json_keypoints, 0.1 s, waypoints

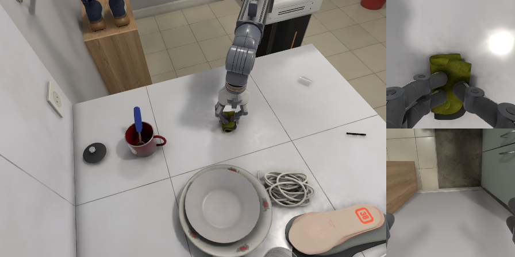R 668 46 257, 0 0 -100, 0 100 0, 126, tips 0 -75 146, 12 74 147, -12 74 147. L 377 613 22, 5 -1 -100, -94 32 -5, 6, tips 0 12 145, 12 -12 146, -12 -12 146. Camera 599 1068 696, -12 -56 -82, -96 29 -6
{"right": {"points": [667.7, 45.3, 377.1, 667.6, -27.4, 256.9, 667.7, 118.7, 257.2], "thumb": [0.0, -74.9, 145.6], "index": [11.5, 73.6, 146.7], "middle": [-11.5, 73.6, 146.7]}, "left": {"points": [371.3, 614.2, 141.8, 365.0, 617.1, 21.3, 389.9, 608.6, 22.7], "thumb": [0.0, 11.7, 144.5], "index": [11.5, -12.1, 146.1], "middle": [-11.5, -11.6, 146.0]}}

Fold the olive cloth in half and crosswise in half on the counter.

{"right": {"points": [668.0, 46.3, 376.8, 668.0, -26.6, 256.7, 668.0, 119.5, 256.9]}, "left": {"points": [379.9, 612.2, 136.8, 363.0, 618.6, 17.2, 391.3, 608.9, 16.4], "thumb": [0.0, 15.7, 146.5], "index": [11.5, -12.1, 147.2], "middle": [-11.5, -12.2, 147.1]}}
